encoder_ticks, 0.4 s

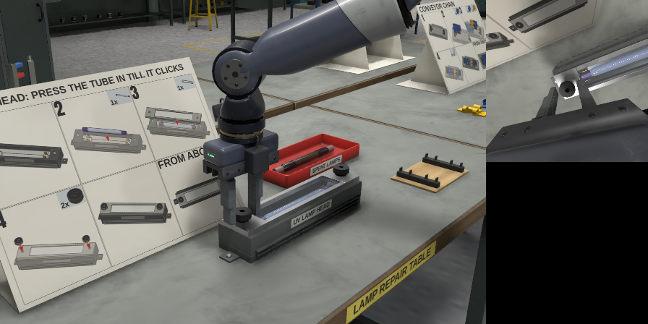R joints 8 49 65 0 66 -142, 605 -76 923, 0 0 -100, -71 -70 0, 39. Torso joints 496. Base. Camera 548 700 1316, 7 -93 -37, -100 -7 0
2139,2607,2789,2046,2796,428,39,496,0,0,2048

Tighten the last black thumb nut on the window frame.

2138,2608,2788,2046,2798,420,0,496,0,0,2048
